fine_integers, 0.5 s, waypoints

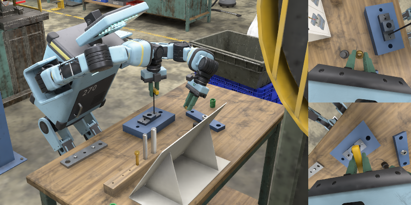R 412 68 160, 0 0 -100, 51 86 0, 15. L 574 109 119, -24 -41 -88, -87 50 0, 22. Base. Camera 1330 -1248 940, -51 73 -46, 82 57 -1
41229,6760,16032,-8256,-30293,-31,1528,57439,10905,11948,13491,-23342,3386,2239,0,0,0

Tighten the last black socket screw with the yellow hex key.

41237,6752,17131,-7659,-30518,3,7,57455,10900,11944,13491,-23340,3384,40,2,1,4
